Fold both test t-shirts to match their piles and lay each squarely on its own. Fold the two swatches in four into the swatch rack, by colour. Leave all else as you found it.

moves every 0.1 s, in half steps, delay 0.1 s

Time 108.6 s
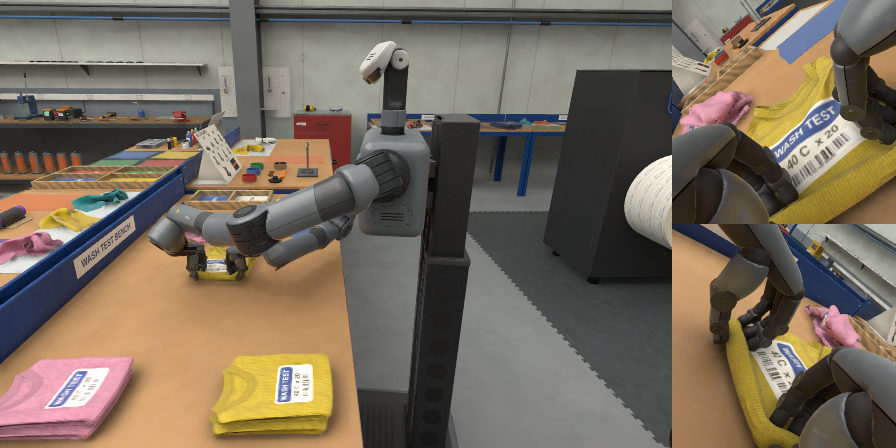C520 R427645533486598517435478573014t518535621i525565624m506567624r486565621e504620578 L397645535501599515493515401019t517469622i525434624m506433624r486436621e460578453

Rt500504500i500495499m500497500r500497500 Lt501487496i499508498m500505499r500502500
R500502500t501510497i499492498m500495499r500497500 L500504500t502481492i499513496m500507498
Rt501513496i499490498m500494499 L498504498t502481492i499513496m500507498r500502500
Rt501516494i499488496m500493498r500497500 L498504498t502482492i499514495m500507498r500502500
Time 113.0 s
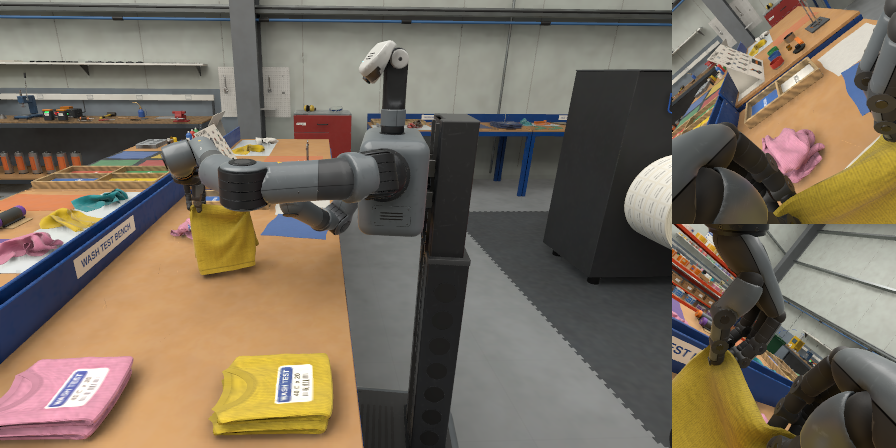C520 R431594551454583532432444547001t518543621i525560625m506560625r487554621e503619590 L400593545497599514517514403002t517460622i525441625m506441625r487448621e459550445

R510464502502480502500 L511464483500480500500
R508466499502480500500 L513464482500480500500m500512495
R509466497500478500500e490496513 L518466479500478500500e523466471
R509466495500478500500 L520468475500478500500
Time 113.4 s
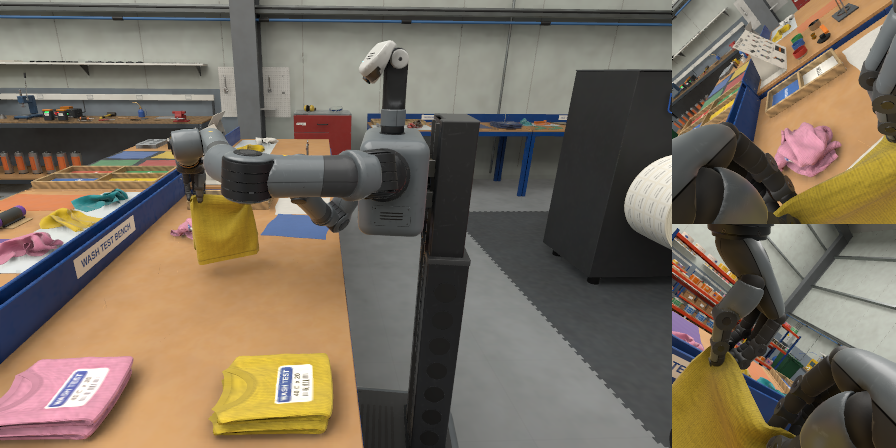C520 R432586551448581526427442535001t518543621i525560625m506559625r487554621e502618593 L403585542495599514531514406002t517460622i525441625m506441625r487448621e462545439

R509466491500478500500 L519468469500478498500i498522491
R510470489500478500500 L520470465500478498500
R510472487500478500500 L520472461500478500500
R510474487500480500500 L522474463500480500500
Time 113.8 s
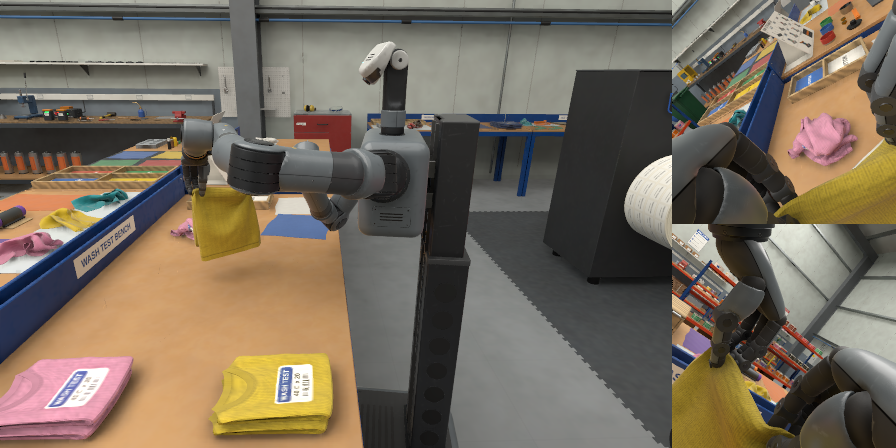C520 R434579549445582517422442523000t519543621i525560625m506559625r487554621e500618595 L407578535493599513547514413002t516460622i525441625m506441625r487448621e468539432

R510480489500482500500 L519480469498484500500t505470485
R507486493500486502500 L512486478498488500500
L506494489500494500500
L502498498500498500500
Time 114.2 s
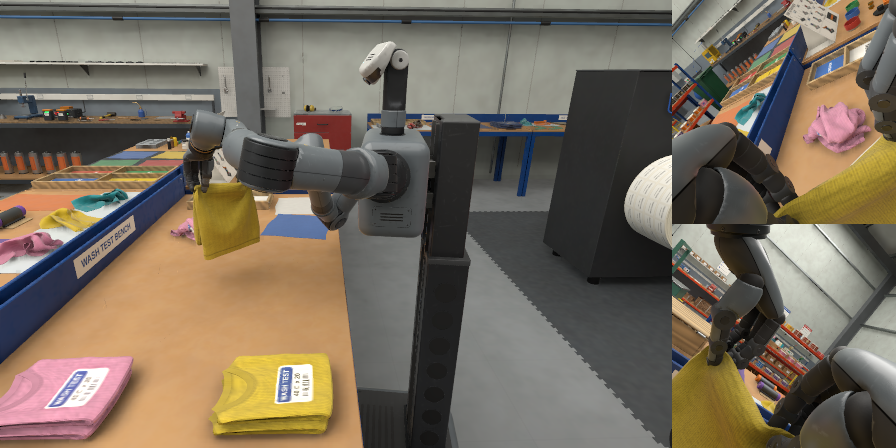C520 R436574546443581510419442512000t519543621i525560625m506559625r487554621e500617595 L411574528492599512557514419002t516460622i525441625m506441626r487448621e474536426

hold
hold
hold
hold
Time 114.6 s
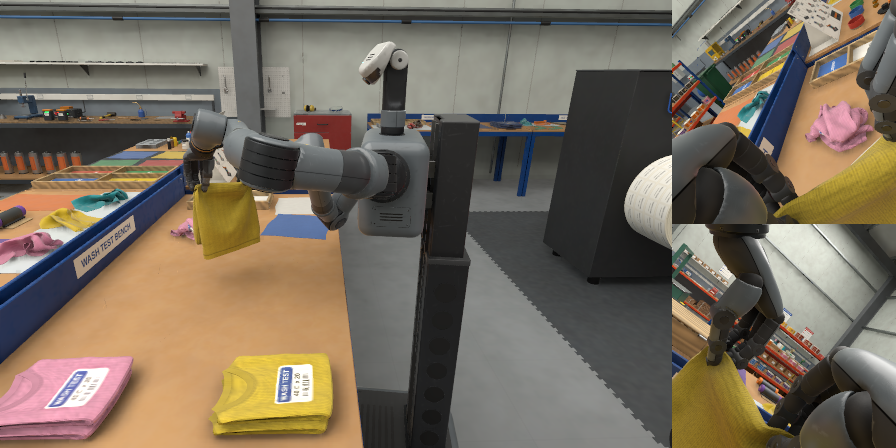C520 R436574546442581509420442512000t519543621i525560625m506559625r487554621e500617595 L411574528491599512558514420002t516460622i525441625m506441626r487448621e474536426

Lr500501499
hold
hold
Lr500501500
